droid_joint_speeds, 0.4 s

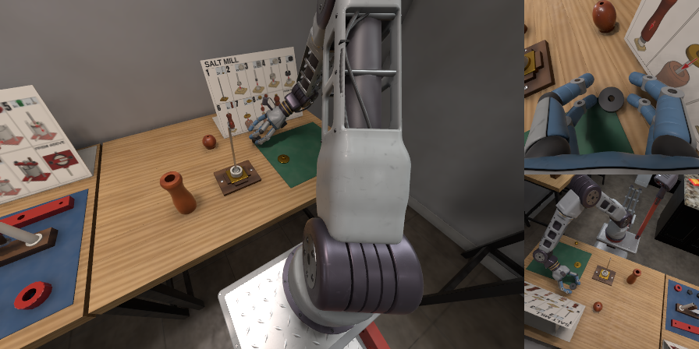R joints 31 44 100 55 67 -42, 852 -110 31, 22 75 -63, 92 -38 -13, 49, tips 18 -32 146, 18 33 147, -18 32 146, -18 -32 146. Torso joints 355. Camera 299 153 483, 57 -31 -76, -48 -88 0

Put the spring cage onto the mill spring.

[0.00, -0.01, 0.02, 0.00, -0.01, -0.01, 0.77, 0.000, 0.022, -0.003, 0.000, -0.029, -0.004, 0.000, -0.030, -0.006, 0.000, 0.030, -0.006, 0.000]
